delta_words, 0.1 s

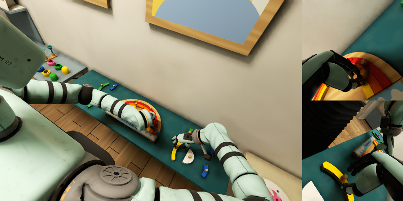R 189 655 280, 0 100 0, -93 0 37, 26, tips 13 20 104, 20 58 106, 5 59 105. L 47 672 411, -2 100 4, -39 2 -92, 6, tips 13 -28 105, 21 -47 106, 6 -48 106. Base. Camera 707, 6 76 65, 100 -8 0

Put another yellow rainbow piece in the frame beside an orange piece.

R left 11 down 6 away 6 tipaway 0 close 1t500500500i500500500m500500500 L down 1 open 4t500502500i500497500m500497500 B500500500
